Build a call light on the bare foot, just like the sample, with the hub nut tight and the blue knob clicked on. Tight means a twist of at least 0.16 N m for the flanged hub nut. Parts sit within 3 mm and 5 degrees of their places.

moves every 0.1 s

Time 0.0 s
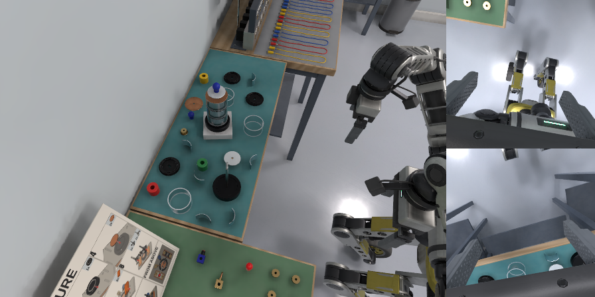C557 R589653369500600500466500406110e642632404 L587646299500600500534500594110e604626238

hold
R500498500 L500499500
R500495500e500495500 L500495500e500495500
R500489500e500489501 L500489500e500489500
R500484500e500483501 L500484500e500483499
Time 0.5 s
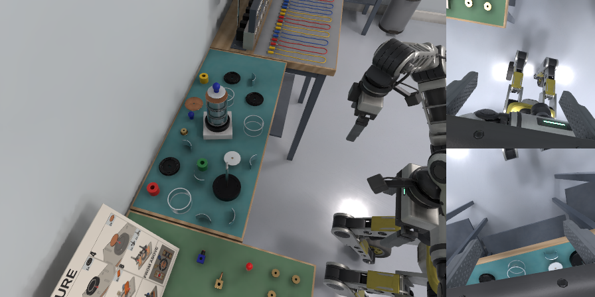C557 R589649369500600500466500406110e642629404 L587643299500600500534500594110e604623239

R500480500e500480500 L500480500e500480500
R500476500e500478498 L500476500e500478501
R500473500e500477497 L501473500e501477503
R500476500e500478498 L500476500e500478501
R500480500e500479500 L500479500e500479500
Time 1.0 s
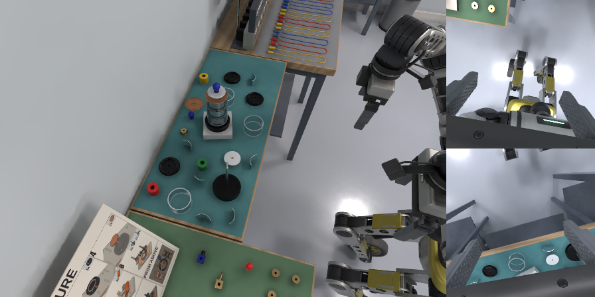C557 R589636369500600500466500406110e642617403 L587630299500600500534500594110e605612239

R500480500e500480501 L500480500e500480500
R500479500e500480500 L500479500e500479500
R500479500e500479499 L500479500e501479500
R500480500e500480500 L500480500e500480500
R500480500e500480500 L500480500e500480500
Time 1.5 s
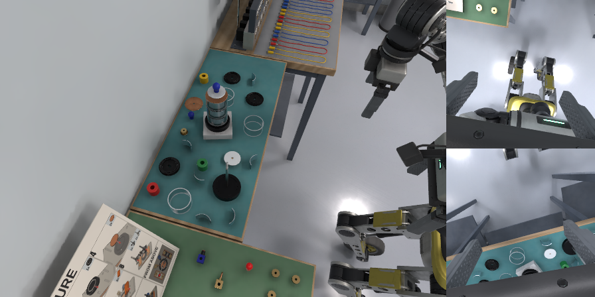C557 R589625369500600500466500406110e642606403 L587618299500600500534500594110e605600239

R500481500e500480501 L500481500e499480500
R500480500e500480500 L500480500e500480500
R500481500e500480501 L500481500e499480499
R500479500e500479500 L500479500e500479500
R500479500e500479500 L500479500e500479500
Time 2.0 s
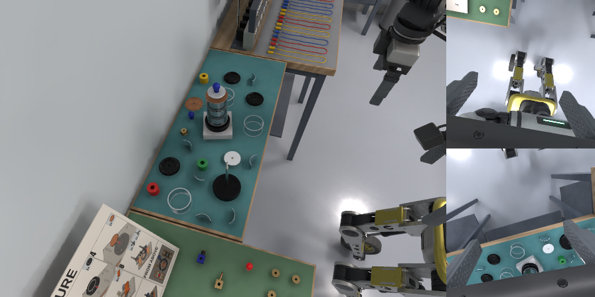C557 R589614369500600500466500406110e642595403 L587607299500600500534500594110e605589239

R500479500e500479500 L500479500e500479500
R500479500e500479500 L500479500e500479500
R500480500e500479500 L500480500e500479500
R500480500e500480500 L500480500e500480500
R500482500e500481501 L500482500e499481499
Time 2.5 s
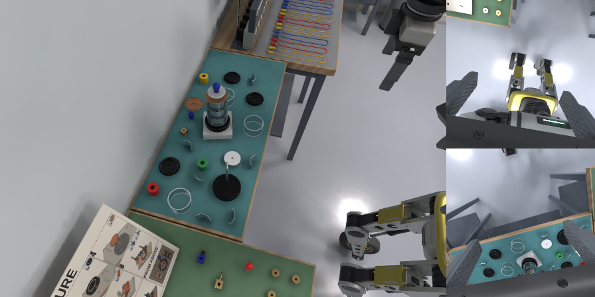C557 R589603369500600500466500406110e642584403 L587596299500600500534500594110e605578239

R500486500e500482503 L500486500e499482497
R500492500e501488503 L500492500e500487497
hold
R500499500 L500499500
hold
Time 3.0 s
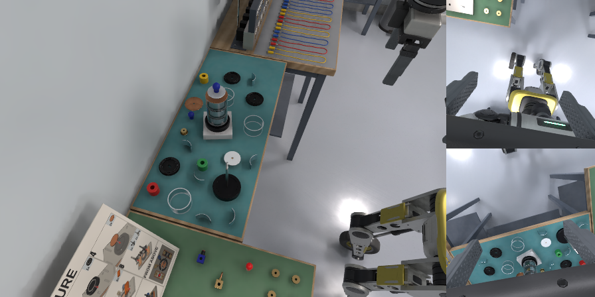C557 R589600369500600500466500406110e642579404 L587593299500600500534500594110e605573238

hold
hold
L501505497501503503500
L502511495503506506500
L501514494505510510500
L500514496507513513500
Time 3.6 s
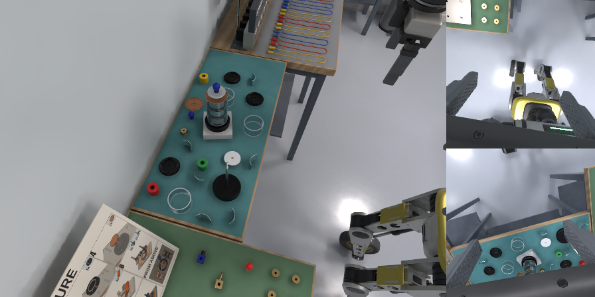C557 R589600369500600500466500406110e642578404 L587597298491600505542499591110e605575232

L500515498508515515500
L501515498509516515500e495523472
L500514499511517515500e491529472
L499514500512516514500e490533473
L500515501512515512500
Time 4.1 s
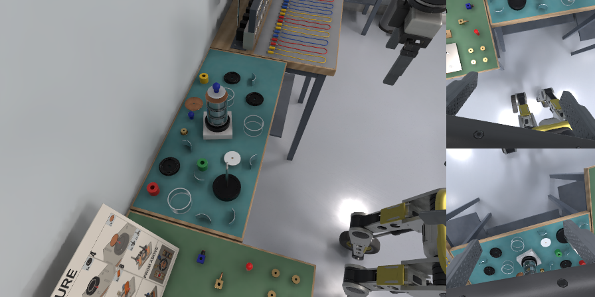C557 R589600369500600500466500406110e642579404 L587605297469591528567500574110e602589217

L500515501512515511500
L500514501509512508500e495530481
L500513500506507505500e496523488
L500509501503503502500
hold
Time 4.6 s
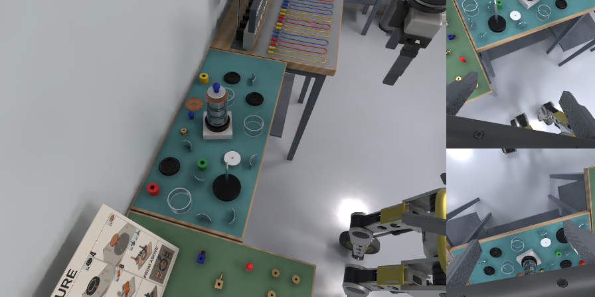C557 R588600369500600500466500406110e642578404 L587612298464580547579500561110e601602208

hold
hold
hold
B506500494
B516500483
B528499471
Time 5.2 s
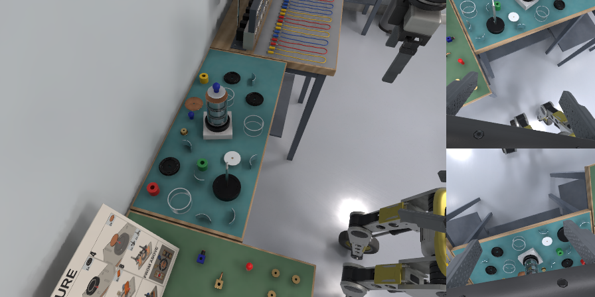C557 R588599371500600500464500407110e641578405 L585612300465580548581500559110e596602211

B539499461
R499501502 B549498452
B556497444
R499500502 B561496438
B564496434
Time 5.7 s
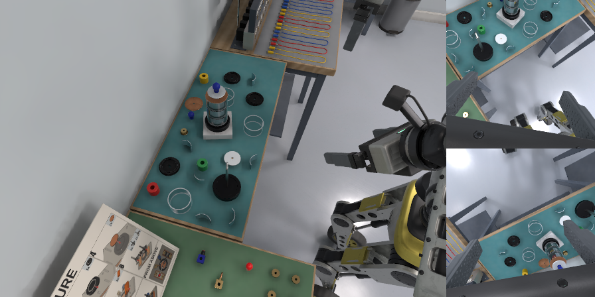C557 R576600398500600500447500415110e635578421 L560612328475580554590500543110e554602238

B565496433
L500500501 B564496434
R501500500 B561496437
B556497442
B549498449
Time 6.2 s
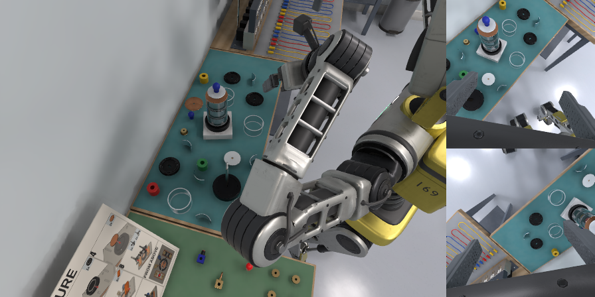C557 R569600434500600500428500430110e632578442 L536613371488581558598500520110e509602284

B541498458
L501499498 B531499468
B520500480
R500499498 B508500492
B501500502
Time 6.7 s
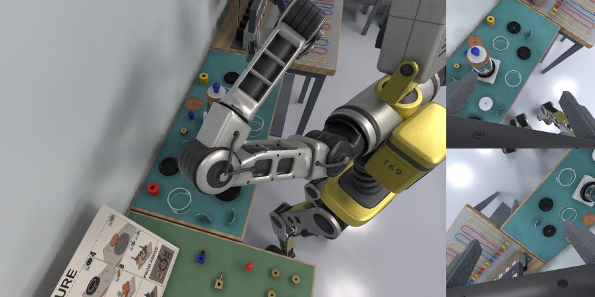C557 R568600450500600500421500438110e632578451 L530612391495581559600500509110e494602307

L501499497 B499500512
L500500499 B500500521
R498501500 B501500529
B501500537
L500500499 B501500545
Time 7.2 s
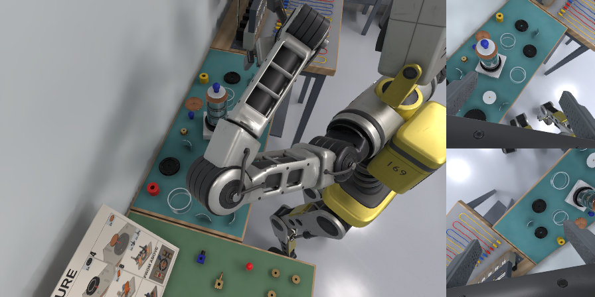C557 R562600446500600500426500433110e624578453 L528612384490581559599500517110e499602297

B501500553
B500500560
B500500565
L500500499 B501500570
B501500574
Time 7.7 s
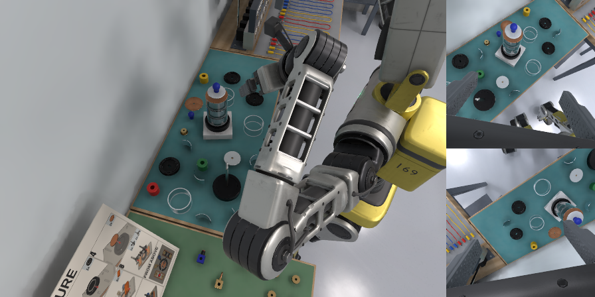C557 R543600434500600500443500418110e601578454 L524612366478580555593500538110e515602274

R499500500 B501500578
B500500580
B500500581
B501500582
B501500581
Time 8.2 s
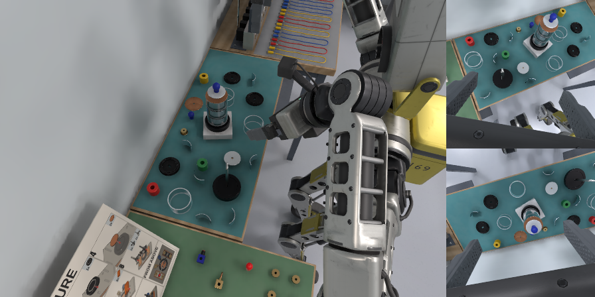C557 R523600411500600500470500405110e572578447 L525612340462580546577500564110e545602250

B501500579
B500500577
B500500573
B500500569
B501500563
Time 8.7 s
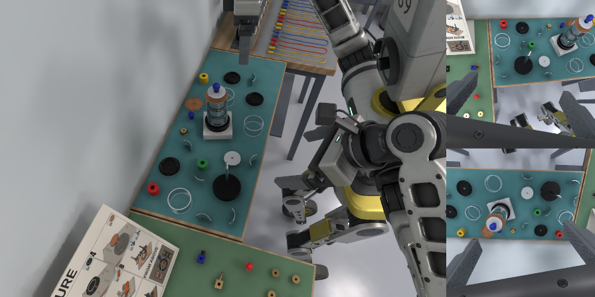C557 R510600382500600500501500400110e548578433 L534612315450580532553500585110e577602236

B501500557
B501500550
B500500543
R500500501 B500500535
B500500527
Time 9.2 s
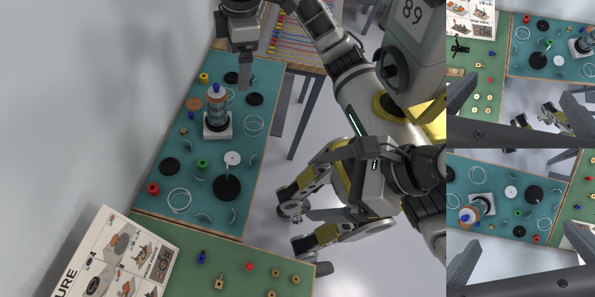C557 R507600365500600500518500402110e535578421 L542612303445580523538500592110e600602233

R500500501 B500500518
L499500501 B500500509
R500500501
hold
hold
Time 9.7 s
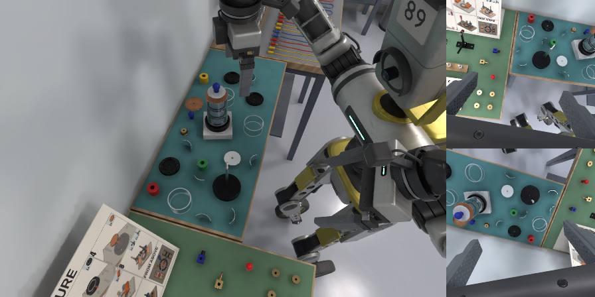C557 R507600361500600500522500403110e533578419 L544612300444580520534500594110e604602232

hold
R499501500
R494508499e500500500
R488517497500501499500e501499500
R481529497500505498500e499500500
R476539498500508498497e493507500
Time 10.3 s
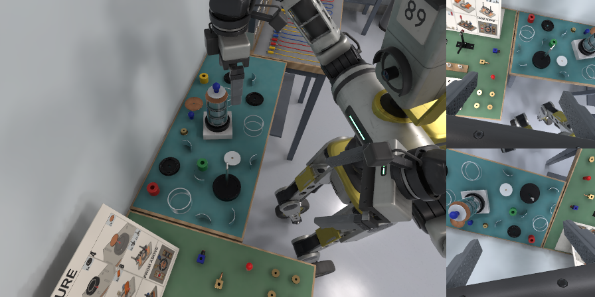C557 R502607360502600500519500402110e532578419 L544612300444580520534500594110e604602232

R475545498501512496500e486514499
R477547497501515495477e483518498
R480547497500516495500e484518498
R482547497499517494479e485519498
R483548497499517494500
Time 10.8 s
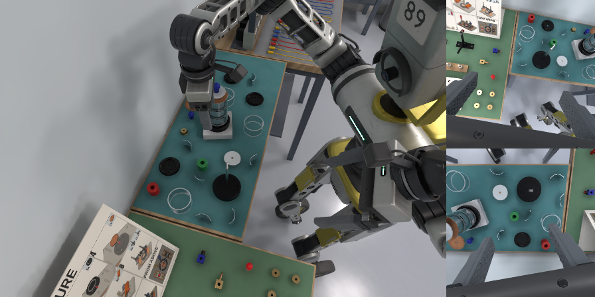C557 R490632358511599499492500400066e524588418 L544612300444580520534500594110e604602232

R483549496499517495479
R485549496498517495500
R487549496498517495484
R489549497498517495500e488522499
R490550498497517495500e489522501
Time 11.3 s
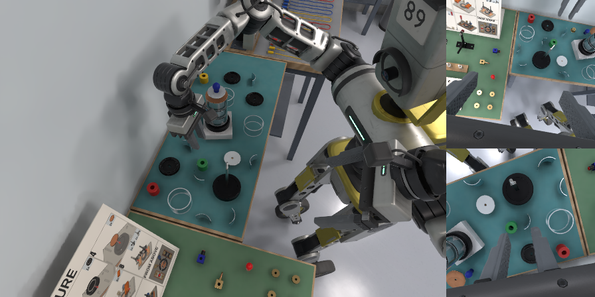C557 R482659356520598492461500408029e516600417 L544612300444580520534500594110e604602232

R490550498497517495500e490524502
R491550498497516495500e490526501
R492551496497516496500e491527500
R494551495496515497500e492528501
R496549497497511498500e493528500
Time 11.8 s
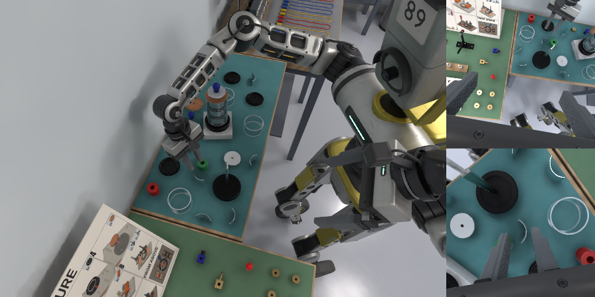C557 R478687354524595479435500424029e511615417 L544612300444580520534500594110e604602232

R498545499498507498500e495524498
R499535499e496520496
R500523500e498513498
R500511500
hold
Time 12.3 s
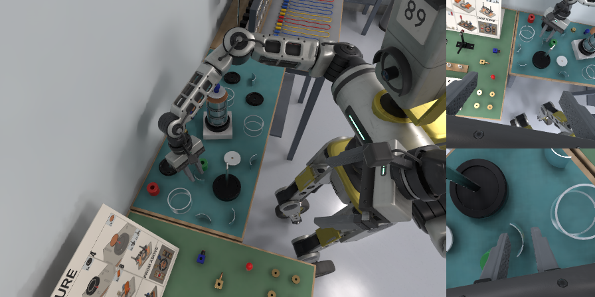C557 R477704354525594476430500428029e509624416 L544612300444580520534500594110e604602232

R500500500
hold
R500501500
R500508501
R500516501
R499519501
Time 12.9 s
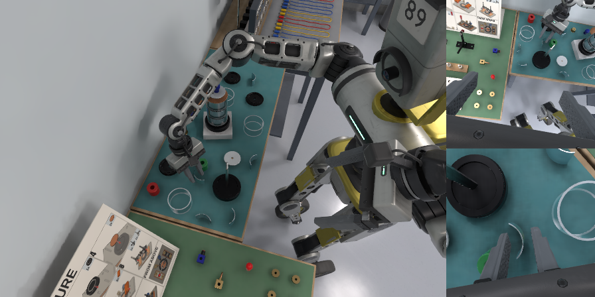C557 R477706354525594476430500428029e509626415 L544612300444580520534500594110e604602232

R499517501
R500510500
R500504500
hold
R500500500500501500471
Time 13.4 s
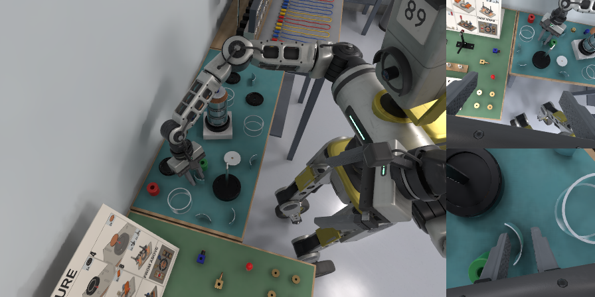C557 R477712354525594476430500428029e509629414 L544612300444580520534500594110e604602232

hold
hold
hold
hold
hold
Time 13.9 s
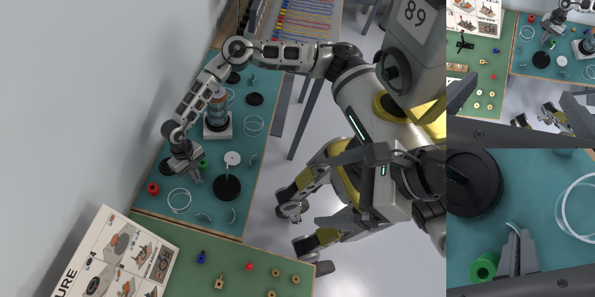C557 R477712354525594476430500429003e509629415 L544612300444580520534500594110e604602232

R500488501
R502476502
R509465508
R518461515e509467526
R529464521e514467535
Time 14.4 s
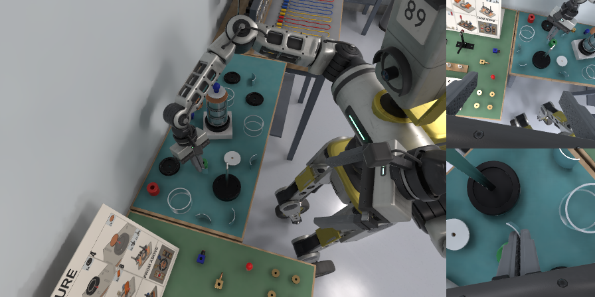C557 R482696359524594476430499429003e511619422 L544612300444580520534500594110e604602232

R540472525501499500500e517479543
R545480529501498500500
R546486532500497500500
R546493534500496499500e525501546
R545497535501496499500e526509544
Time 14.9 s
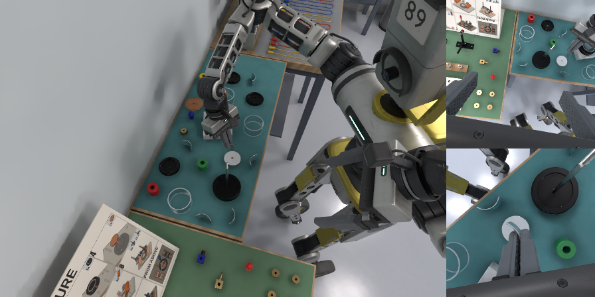C557 R506688376524594477433499426003e522612447 L544612300444580520534500594110e604602232

R541500537501495499500e529514543
R538502539501495499500e533519543
R536506543500495499500e539525542
R533509546500495499500e545528540
R528510549501495499500
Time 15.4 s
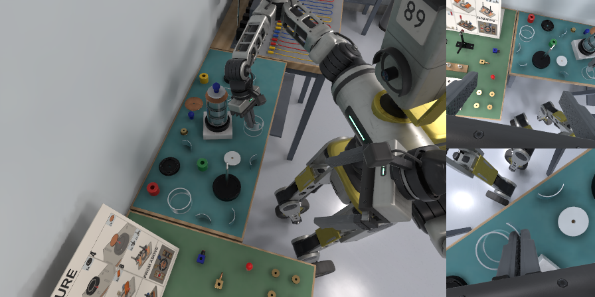C557 R525690399526594479440499420003e542623470 L544612300444580520534500594110e604602232

R522510552501495500500
R517512553500495499500
R512514554500495499500
R506516555501496499500
R501517555501497499500
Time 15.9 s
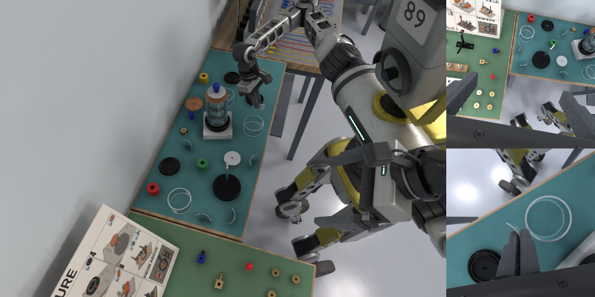C557 R531697427528594481446499416003e570637482 L544612300444580520534500594110e604602232

R497518552501498499500
R495520547
R495521532
R496519516
R498512505
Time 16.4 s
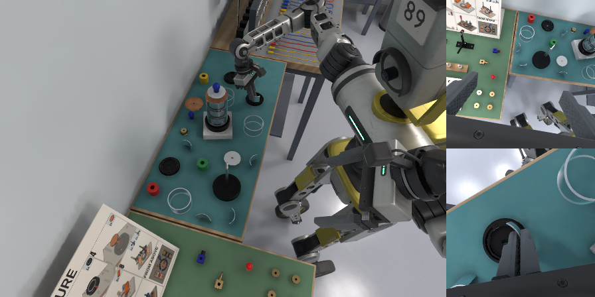C557 R529707444529594482447500415003e577639483 L544612300444580520534500594110e604602232

hold
hold
hold
R500502502500498500500
R499504502500497500500
R498506502
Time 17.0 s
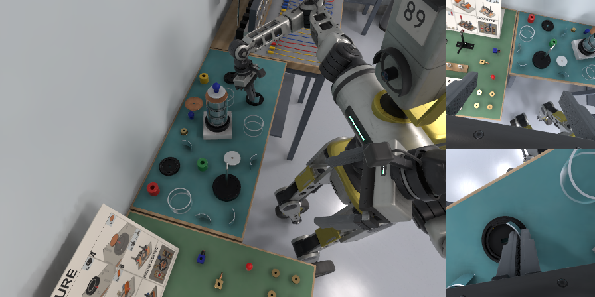C557 R529708445530594482449500414003e576639483 L544612300444580520534500594110e604602232

R499506501
R500504501
hold
hold
hold
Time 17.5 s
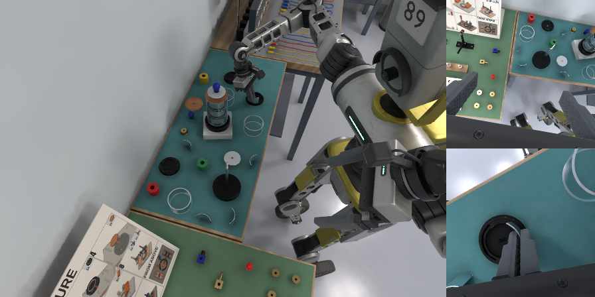C557 R529710445530594483449500414003e576639483 L544612300444580520534500594110e604602232

R500500499500500500514
R500500499500500500513
hold
hold
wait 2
R499489500
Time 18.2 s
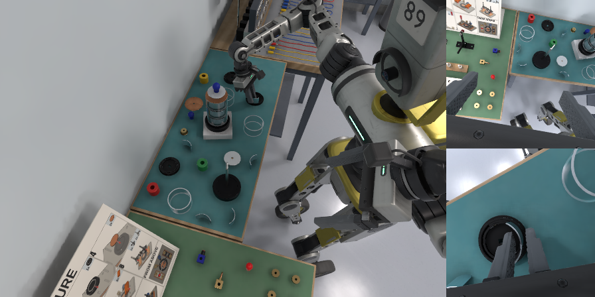C557 R529710445530594483449500414016e575639483 L544612300444581520534500594110e604602232

R499479498
R500473489
R500472478500500500505
R500477464500499499500
R500483453499499499520
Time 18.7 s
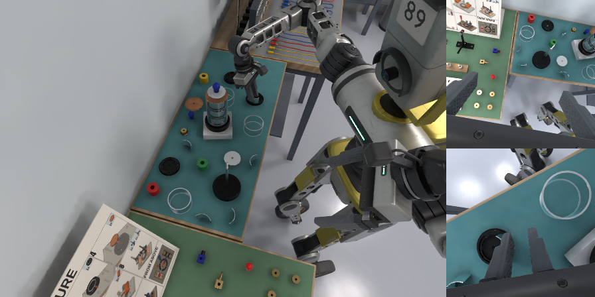C557 R528696433530594483450500413034e573637482 L544612300444580520534500594110e604602232

R500489449499500499500
R501494448499500499520
R501496447
R500496445499500499514e452481480
R499499445e450482476
